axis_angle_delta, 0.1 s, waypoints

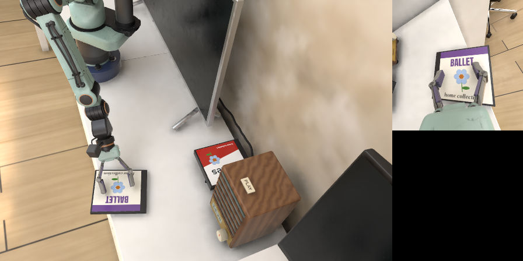R 380 310 35, 49 52 -70, 62 -77 -14, 61. Camera 722 574 850, -59 -15 -80, -39 92 12

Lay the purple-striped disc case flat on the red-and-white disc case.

position: 0.3 -1.4 1.0; rotation: 0.67 0.72 0.17 11.7; gripper: 5.8
